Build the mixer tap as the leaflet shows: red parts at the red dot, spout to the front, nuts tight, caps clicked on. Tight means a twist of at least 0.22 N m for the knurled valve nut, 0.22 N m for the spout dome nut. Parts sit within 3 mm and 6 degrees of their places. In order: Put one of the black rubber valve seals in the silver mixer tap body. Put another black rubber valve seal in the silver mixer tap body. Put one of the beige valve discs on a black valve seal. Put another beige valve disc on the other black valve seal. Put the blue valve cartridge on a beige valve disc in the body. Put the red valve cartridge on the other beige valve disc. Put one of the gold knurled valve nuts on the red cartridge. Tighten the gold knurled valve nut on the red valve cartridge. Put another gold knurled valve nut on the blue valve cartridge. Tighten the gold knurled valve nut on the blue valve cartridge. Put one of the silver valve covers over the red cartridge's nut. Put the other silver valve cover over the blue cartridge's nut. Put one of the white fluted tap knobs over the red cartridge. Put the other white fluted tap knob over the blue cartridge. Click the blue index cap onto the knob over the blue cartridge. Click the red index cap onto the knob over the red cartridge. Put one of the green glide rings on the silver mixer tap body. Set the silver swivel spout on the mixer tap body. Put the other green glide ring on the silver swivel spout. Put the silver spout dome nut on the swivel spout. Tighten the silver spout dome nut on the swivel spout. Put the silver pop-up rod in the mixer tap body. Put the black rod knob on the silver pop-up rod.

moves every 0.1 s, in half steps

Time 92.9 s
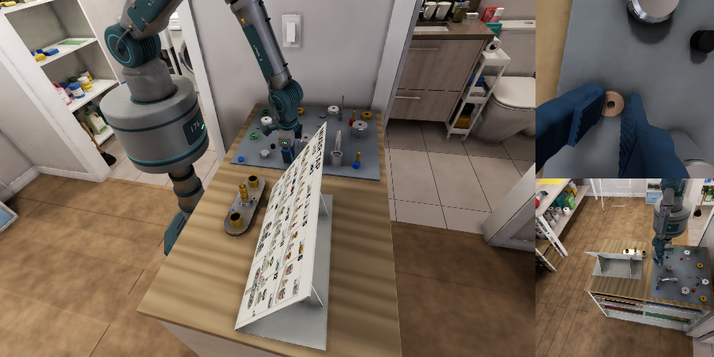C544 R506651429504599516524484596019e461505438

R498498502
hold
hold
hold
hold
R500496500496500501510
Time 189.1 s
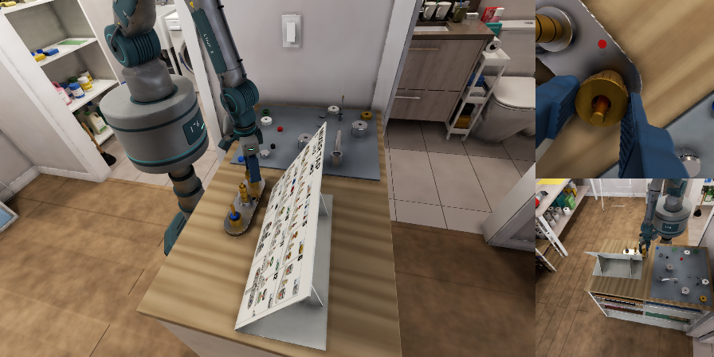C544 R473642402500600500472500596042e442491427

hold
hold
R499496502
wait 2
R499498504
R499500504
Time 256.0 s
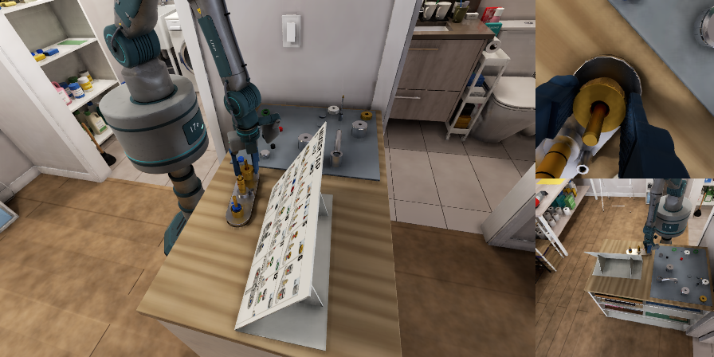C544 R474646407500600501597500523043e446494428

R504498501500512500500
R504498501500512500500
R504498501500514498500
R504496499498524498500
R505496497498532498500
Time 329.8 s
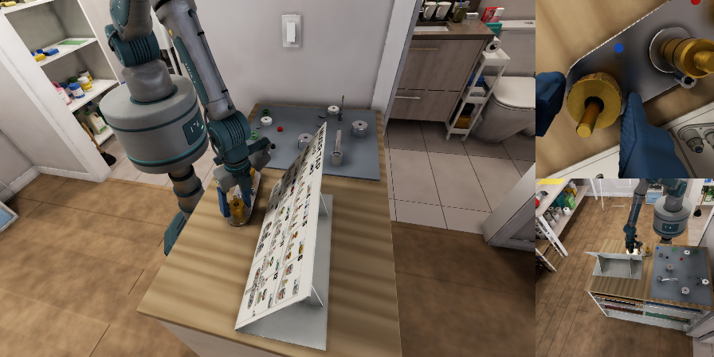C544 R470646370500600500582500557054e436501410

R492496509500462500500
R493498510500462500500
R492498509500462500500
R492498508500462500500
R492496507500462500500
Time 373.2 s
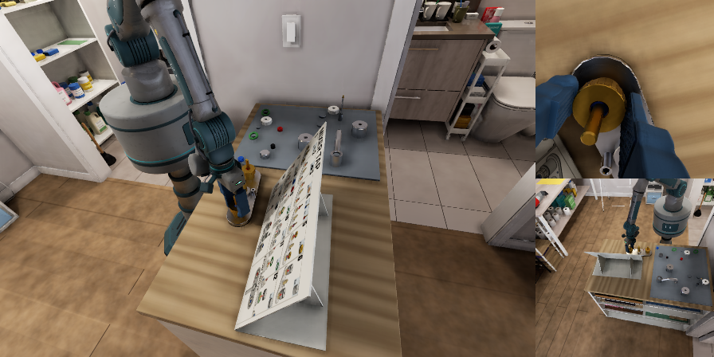C544 R460646371499600500434499576043e432499409

R506498508500536500500
R507498508501536498500
R507496507501538498500
R507496507500538500500
R506496505500536500500
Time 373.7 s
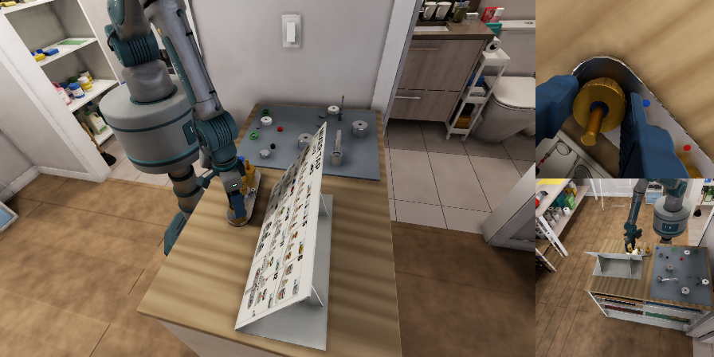C544 R462646372499600500464499593043e433499409

R507496505500536500500
R507496505501538498500
R507496504501538498500
R507496504500538498500
R508496503500536500500
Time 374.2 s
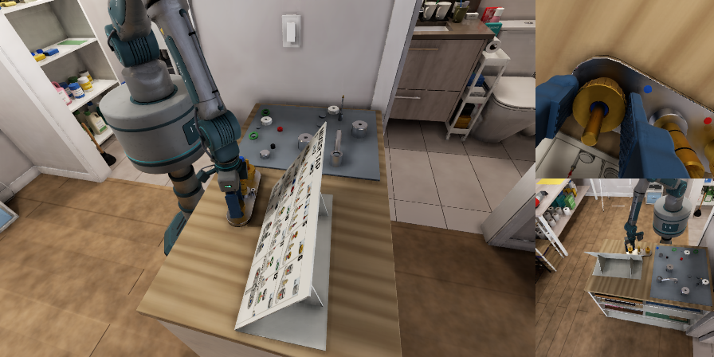C544 R464646372500600501498499600043e434499410

R508496502500536500500
R508496502500538500500
R508496501500538498500
R508496501500536498500
R508496500500536498500
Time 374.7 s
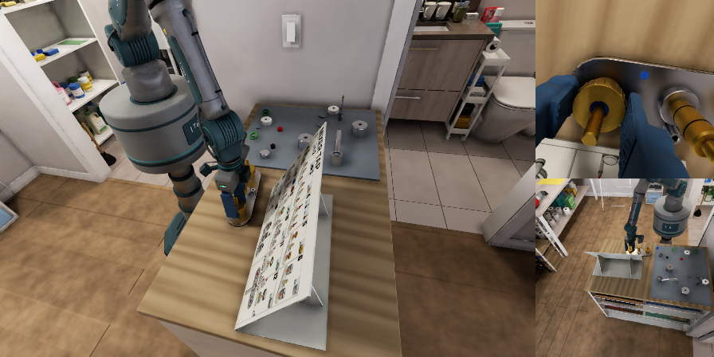C544 R466646372500600501532499595043e435500410

R508496500500538500500
R508498499500538500500
R508496498499536498500
R508496498499536498500
R508496497499538498500
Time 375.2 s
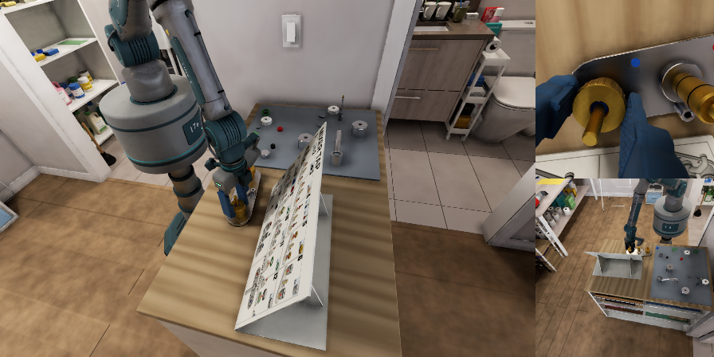C544 R467646372500600501560499580043e436500410

R508496497499538498500
R507496496499538498500
R507496496500536500500
R507496495500536500500
R506496495498538499500
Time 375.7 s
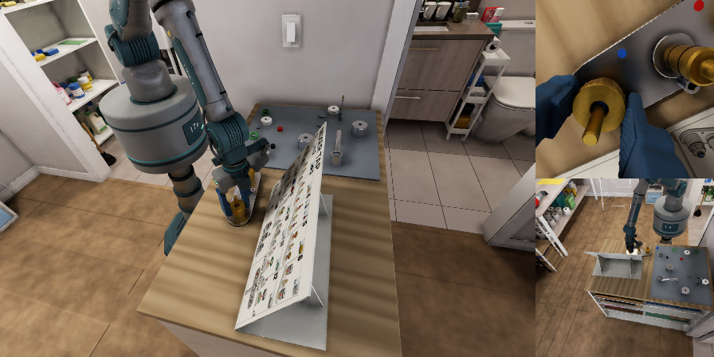C544 R469646370500600501586499552043e436501410

R506496494498538499500
R506496494498536499500
R505496494498536499500
R505496493498538499500
R502496492498538499500
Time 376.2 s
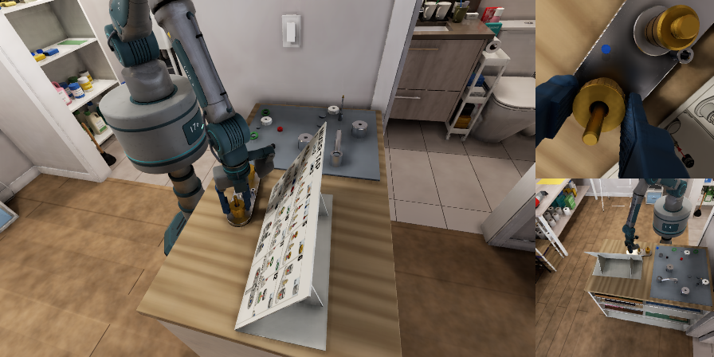C544 R470646368500600501598499519043e436502409

R502496492498538500500
R501496492498538500500
R501496492498536500500
R500496494500536500500
R500496492500538500500
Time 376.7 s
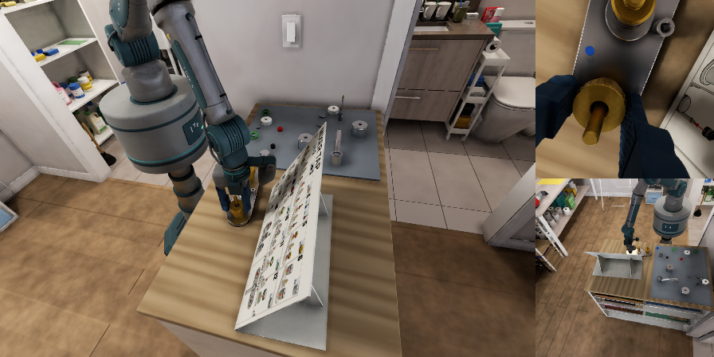C544 R470646366501600501599500485043e436503408

R499496492498538500500
R499496492498538500500
R498496492498538501500
R497498492500538500500
R497496493500538500500
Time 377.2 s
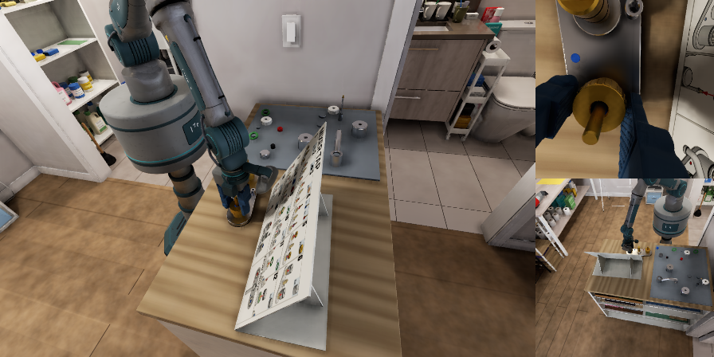C544 R469646365500600500588500452043e436503407

R496496493498538501500
R496496493498538501500
R497496495498536501500
R496496495499528498500
R499496496499518499500
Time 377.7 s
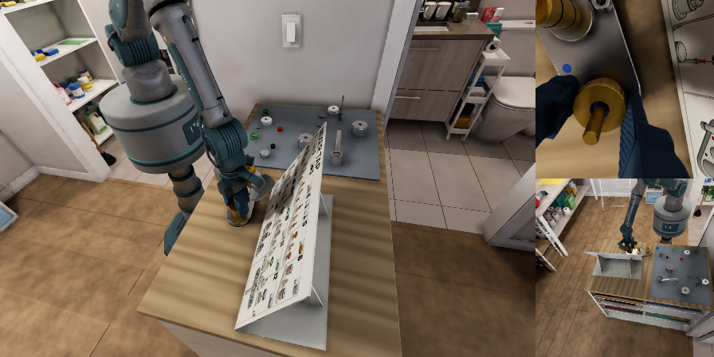C544 R468646363500600500570500429042e435503407

R499496496500514500500
R498496496500514500500
R498496496500514500500
R498496496498514499500
R499498502500498500500
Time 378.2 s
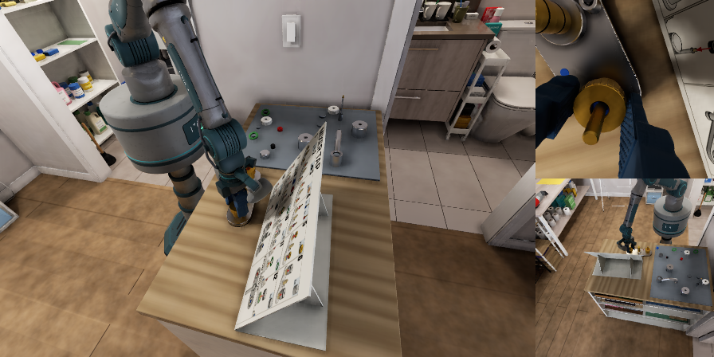C544 R468646363500600500562500422042e435503406

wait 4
R499498502500500500500
hold
R499498502500502500500
hold
R499498502500504500500
hold
R499498502500504500500
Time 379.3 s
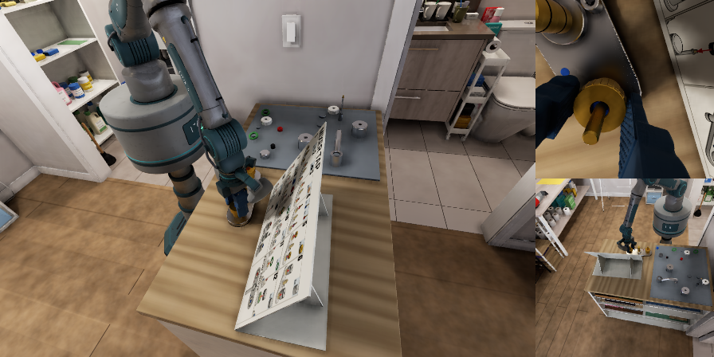C544 R468646363500600500563500423042e435503406

hold
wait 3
R499498502500502500525
hold
hold
hold
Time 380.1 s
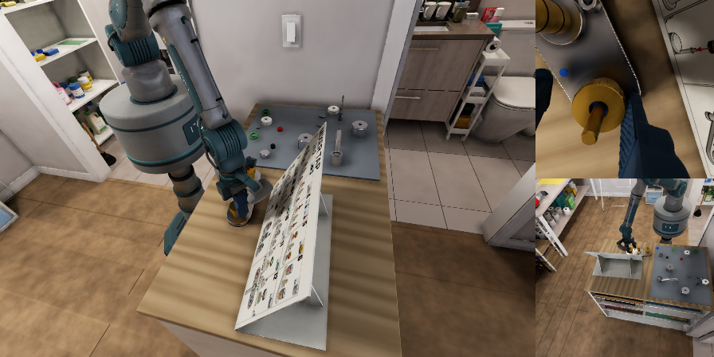C544 R468646363500600501563500422067e435504406

hold
R498496503
R499494502
R500488500498500499500
R501478498
R500468500
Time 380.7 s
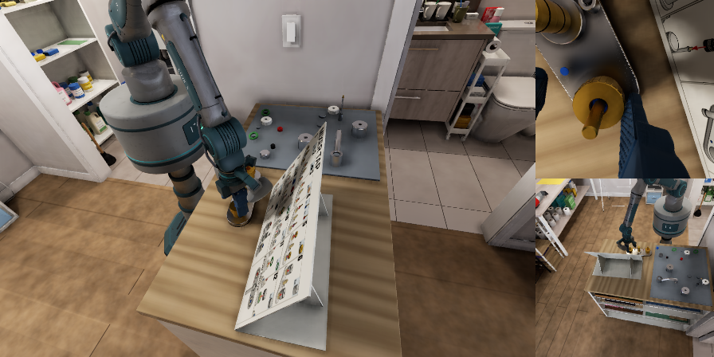C544 R468645363500600500562500422067e434502407

R500454500
R499442502
R500432513500502500500
R502432530500504500500
R510446551500506500500
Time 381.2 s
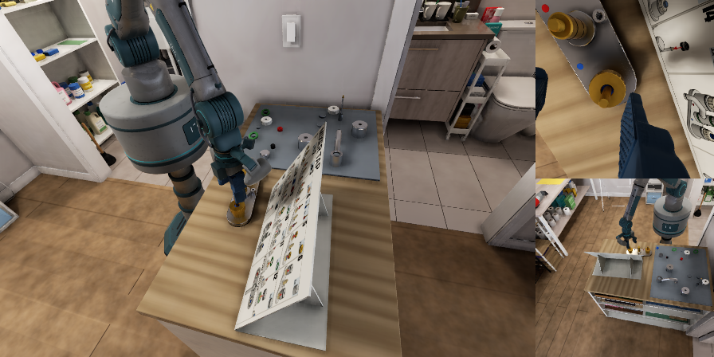C544 R468630365501600500561499421067e430492414

R517470572500508500500
R520490586502508501500
R519496589502506501500
R518496589500506500500
R518496590500506500500
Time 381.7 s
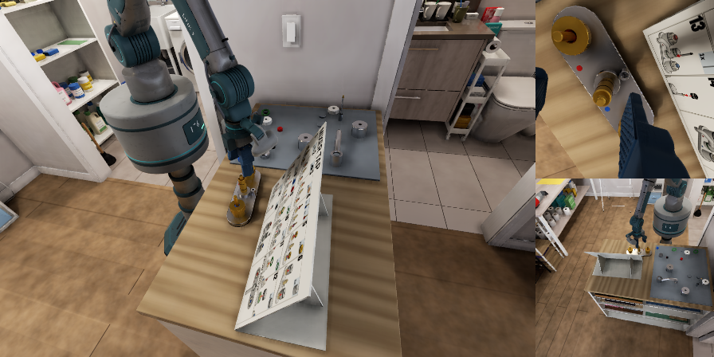C544 R474626385500600499556499417067e433485426

R518496592500506500500
R520498590502506501500
R519498588503506499500
R517498589501508498500
R517496590501508498500
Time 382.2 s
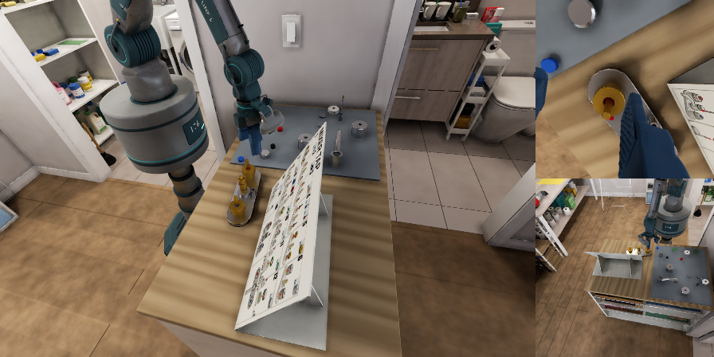C544 R479626409500600499551499414067e437481438

R521496591500506500500
R531498582502506501500
R546502569503506499500
R563504552503506499500
R576506536501506498500
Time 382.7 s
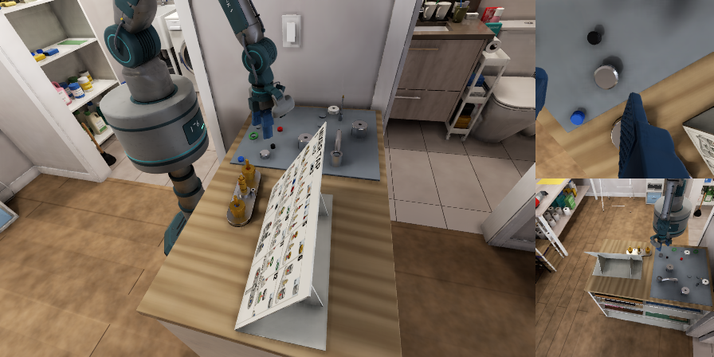C544 R489627428500600499545500411067e443481448

R585506523501508498500
R585506518500508500500
R585506516500506500500
R584504519501506498500
R578506517
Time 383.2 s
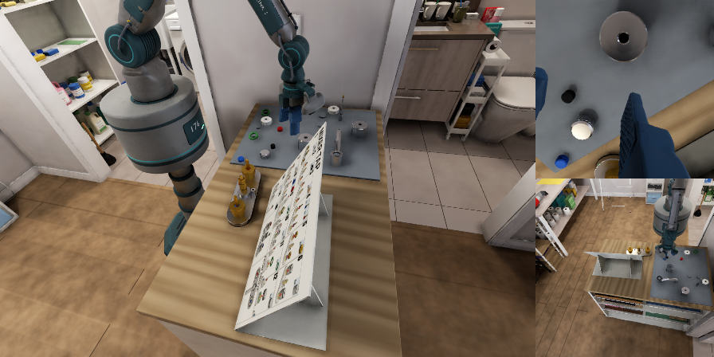C544 R512629433499600500540500408067e455490452

R570508515
R552516511
R530524506
R512526503
R502518501
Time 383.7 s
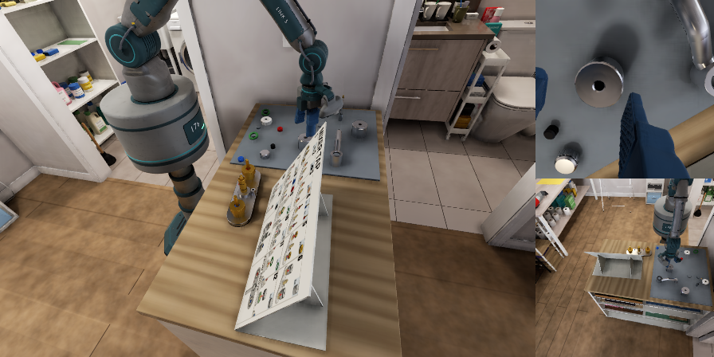C544 R524634436499600500539500408067e462499453

R497508501
hold
R498498499
hold
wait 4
R496498498
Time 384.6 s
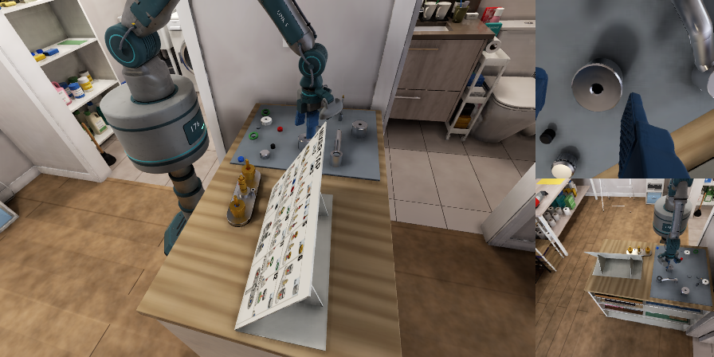C544 R524636436500600500539500408067e463500453

hold
hold
hold
R499502502
R499510502
R499520502
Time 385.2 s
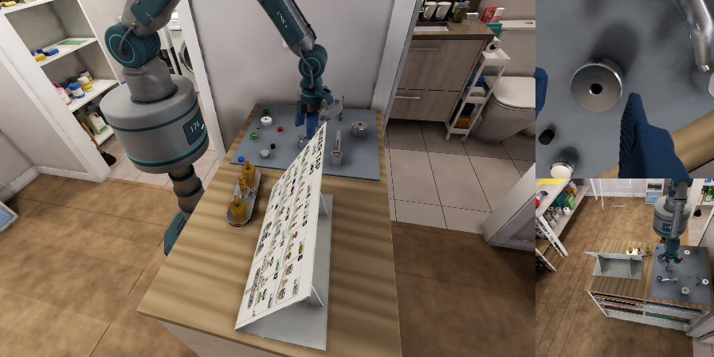C544 R524637435500600500539500408067e463500452

R498526499
R497530501
R499530502
R498530504
R498528504
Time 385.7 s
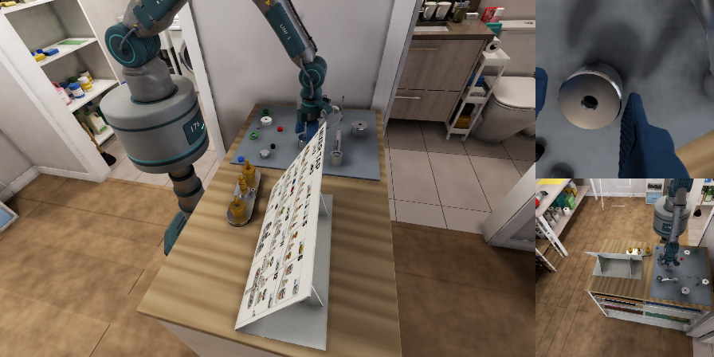C544 R524645436500600500539500408067e467506451

R498520504
R498512504
R498504504
hold
hold
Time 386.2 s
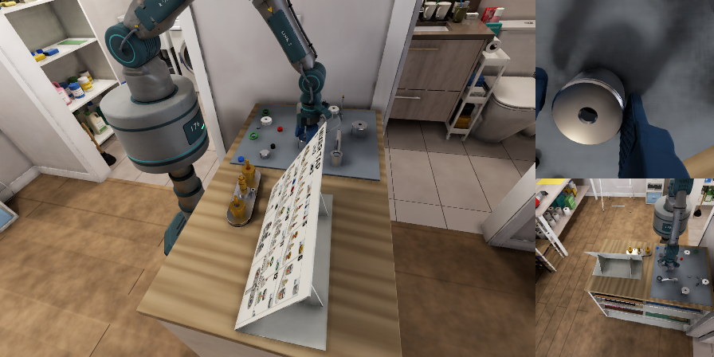C544 R524649436500600500539500408067e468508452

hold
R498498499500500500482
R497498501
hold
hold
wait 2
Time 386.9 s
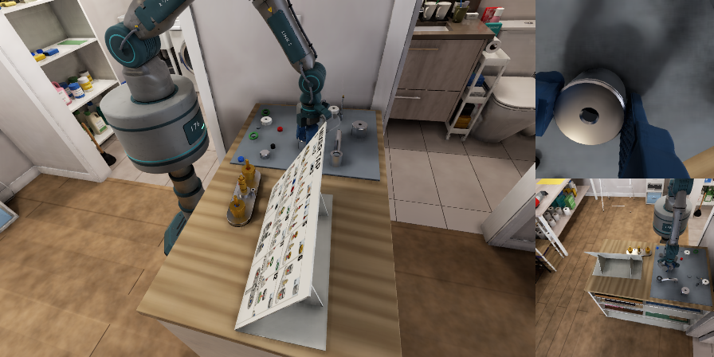C544 R524649436500600500539500408055e468508452

R497496501500500500493
hold
R497496501500500500504
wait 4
R500488500
R500478500501502498500
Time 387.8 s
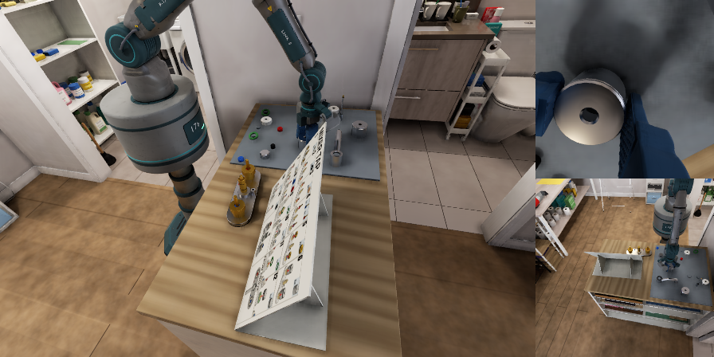C544 R524648436500600500539500408055e468508452

R497460501501504498500
R494444500500506500500
R484430491
R471428480500504500500
R455442467500504500500
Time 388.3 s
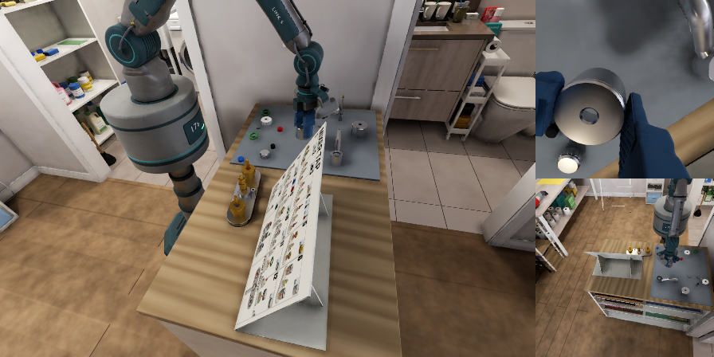C544 R520632434501600500535499406055e461497452

R439458457501504503500
R433470451501504503500
R431474451500504500500
R428478451500504500500
R428478452499504502500
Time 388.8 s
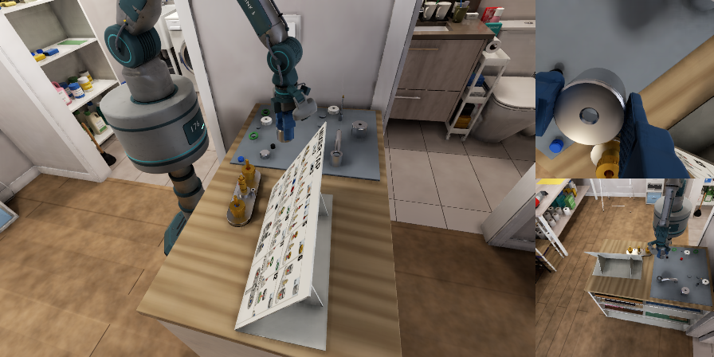C544 R503626421501600501532500405055e449487446

R428482450499504502500
R430488450499504502500
R430492450499504502500
R430494451499504502500
R427496451498504499500
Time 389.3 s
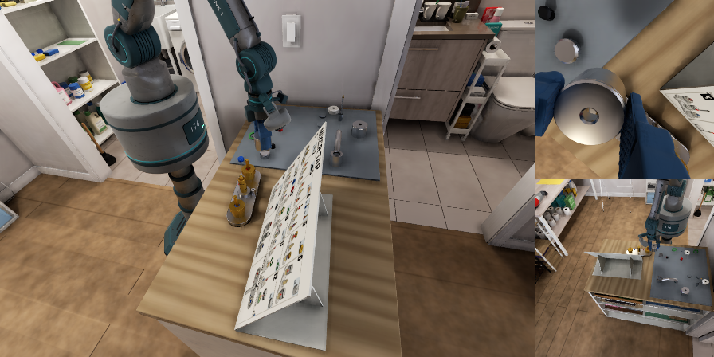C544 R486624409500600501529501404055e439482439

R429498452498504499500
R437502459499504502500
R449506467499504502500
R470512481499504502500
R487514494499504502500
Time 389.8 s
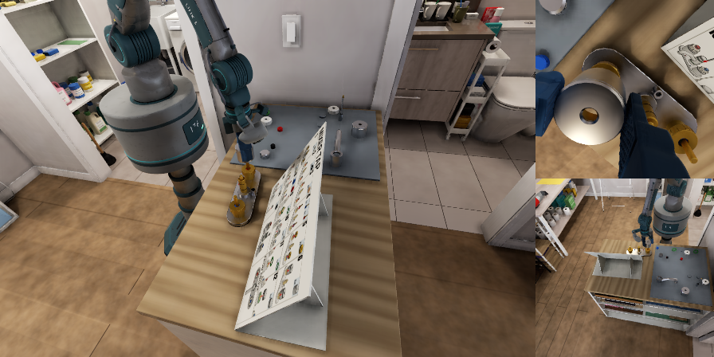C544 R472625398501600501525500403055e433481432

R498508501
R500500502498502500500
hold
hold
R499498504
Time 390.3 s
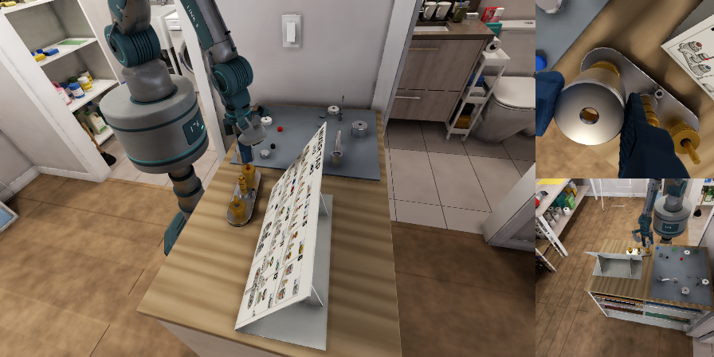C544 R472627398500600500523500403055e433482431

R501502504
R500506508
R500508508
R499508506
R500508502
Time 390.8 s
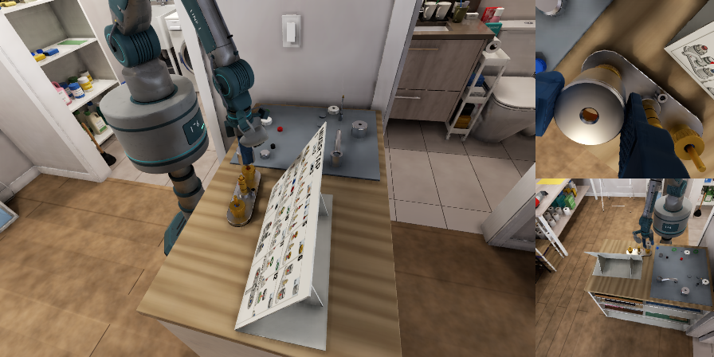C544 R472629399500600500523500403055e435483431

R500508502
R500508502
R498508501
R498508501
R497508503
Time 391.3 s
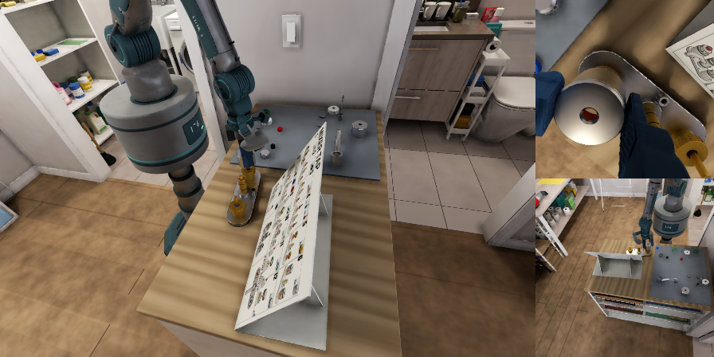C544 R472632399500600500523500403055e436485430

R499508504
R499508504
R500508502
R498510501
R498510501
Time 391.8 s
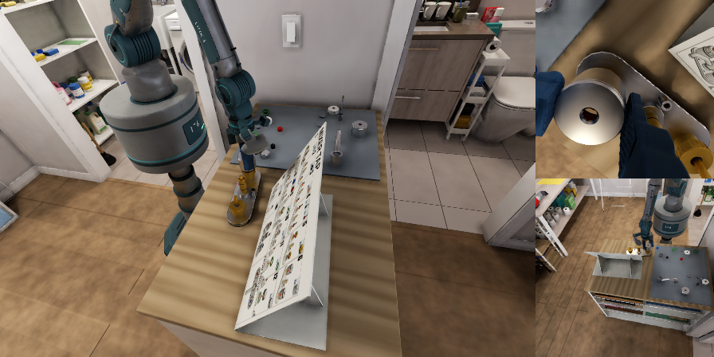C544 R472636399500600500523500403055e438487428

R498508501
R500506502
R500504502
R500504502
hold
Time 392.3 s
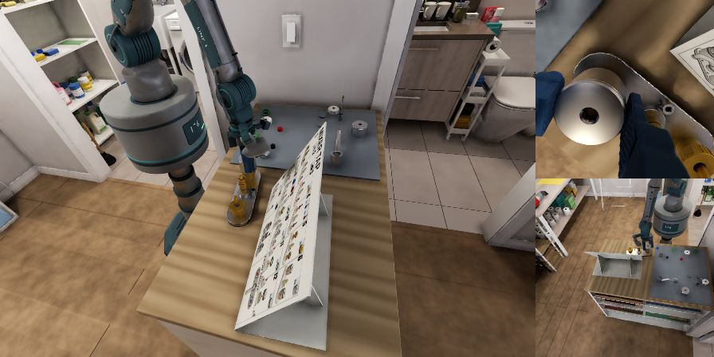C544 R472638399500600500523500403055e439488427

R498500501
R497500503
hold
hold
R500496502
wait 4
R499498504
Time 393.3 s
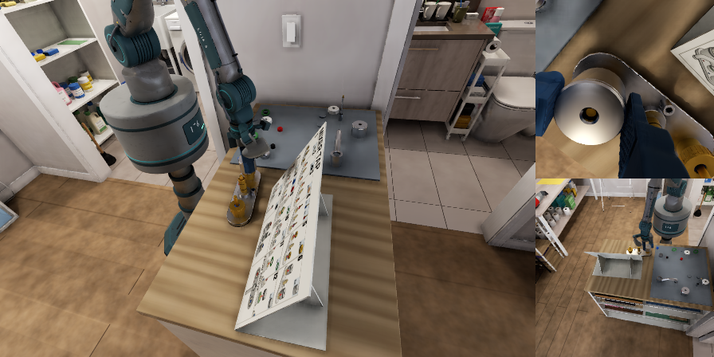C544 R472638399500600500523500403055e439489427

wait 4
R498496501
hold
R498498501
hold
R500500502
R499500504
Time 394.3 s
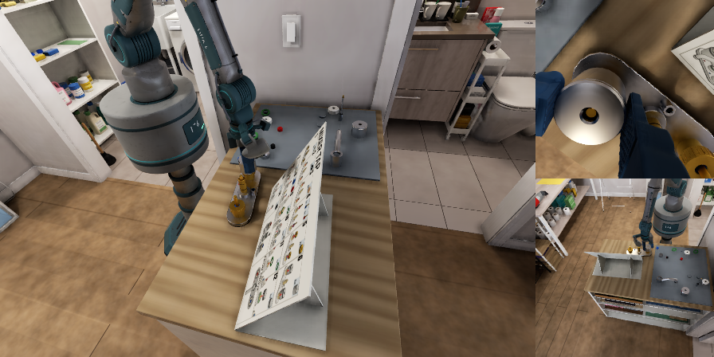C544 R472639399500600500523500403055e439489427

hold
R497500503
hold
R498500501
R500500502
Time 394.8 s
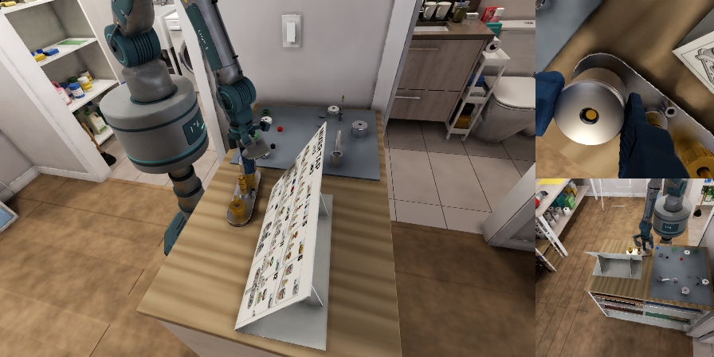C544 R472639399500600500523500403055e440489427

R500500502
R500500502
R498500501
R498502501
R500504502
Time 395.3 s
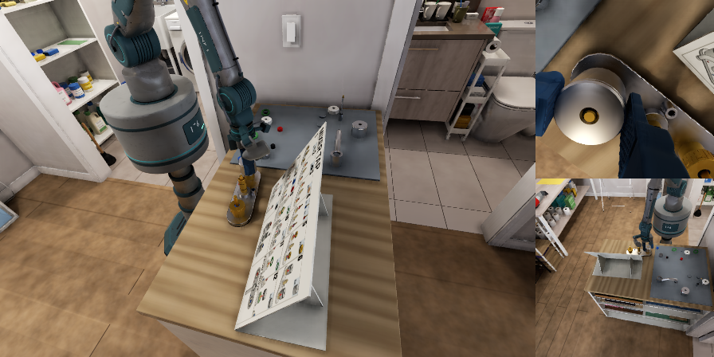C544 R472640399500600500523500403055e440490426

R500506502
R500506502
R498506501
R497506503
R499506504
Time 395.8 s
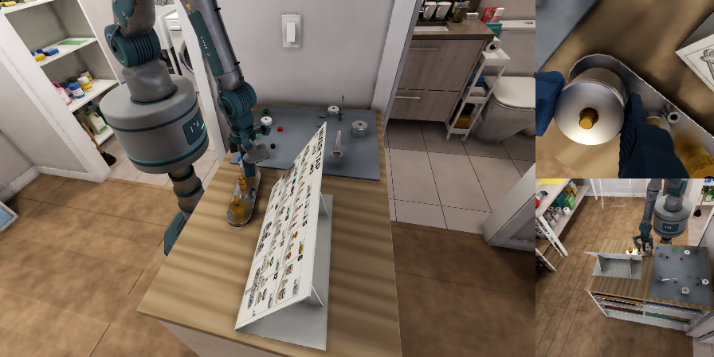C544 R472643399500600500523500403055e441492425

R500506502
R500506502
R500506502
R500504502
R498504501
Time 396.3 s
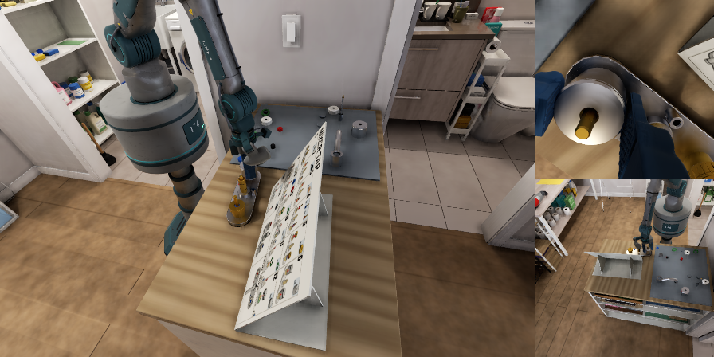C544 R472645399500600500523500403055e443493424

R497504503
R497504503
R500502502
R500500502
R500500502
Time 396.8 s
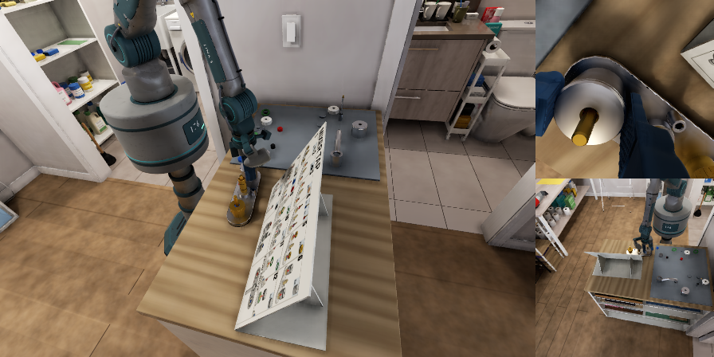C544 R472647399500600500523500403055e443495424

hold
hold
R498498501
R498500501
hold
R500500502
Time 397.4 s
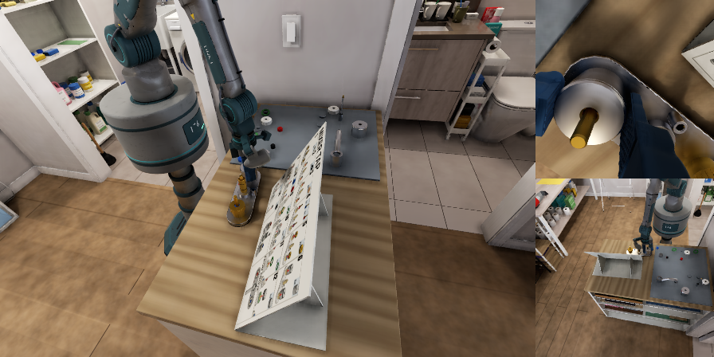C544 R472647399500600500523500403055e444495423

hold
R500496502
hold
hold
R497498503
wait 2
R500498502500500500515
R500498502500500500512
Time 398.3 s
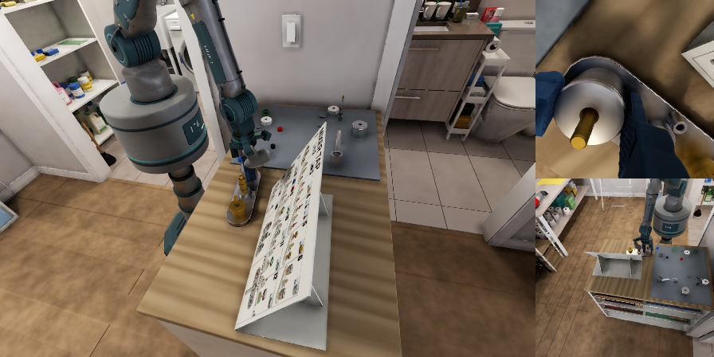C544 R472647399500600500523500403055e444495423

hold
hold
R498496501
R498492501
R500486500
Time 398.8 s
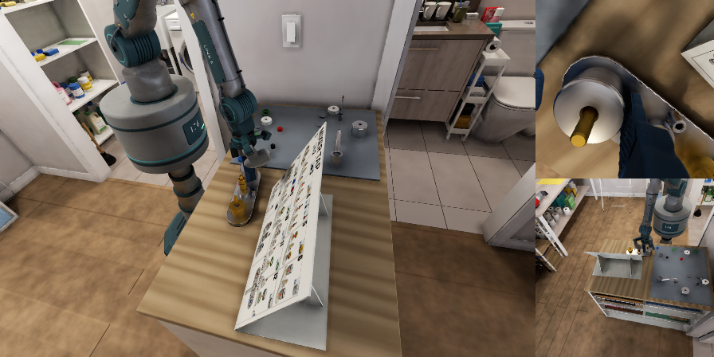C544 R472647399500600500523500403067e443495423

R500474498500498500500
R500460498
R498446500
R500436502
R509430515
